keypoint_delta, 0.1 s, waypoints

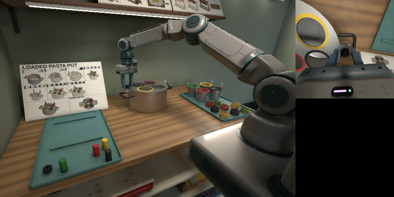R -112 273 854, 0 100 0, -77 0 -64, 38. Base. Camera 1308, 1 38 93, 100 -2 0

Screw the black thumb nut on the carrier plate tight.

R500500500489500490512500510 B500500500
